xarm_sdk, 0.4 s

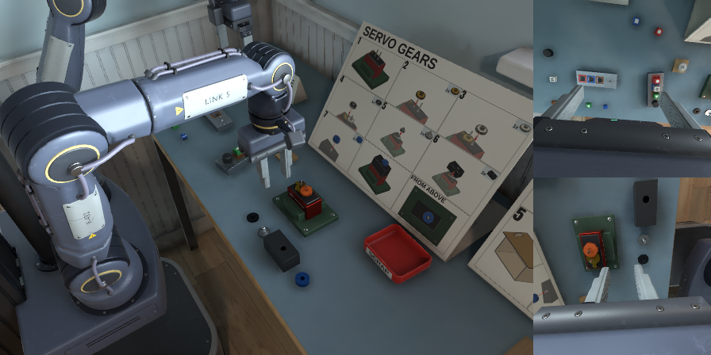R 410 -268 116, 0 0 -100, -100 1 0, 35. L 512 47 208, 0 0 -100, 0 -100 0, 110. Base. Camera 128 -775 662, 33 64 -69, 85 -53 -8
right.set_servo_cartesian([410.0, -268.4, 115.6, 180.0, -0.1, -90.7])
right.set_gripper_position(270)
left.set_servo_cartesian([512.0, 47.5, 207.9, -179.9, 0.1, 0.0])
left.set_gripper_position(850)
base.move(0.0, 0.0, 0.0)

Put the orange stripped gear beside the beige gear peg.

right.set_servo_cartesian([456.5, -293.1, 106.9, 180.1, -0.2, -90.8])
left.set_servo_cartesian([511.8, 47.4, 208.0, -179.9, 0.0, 0.0])
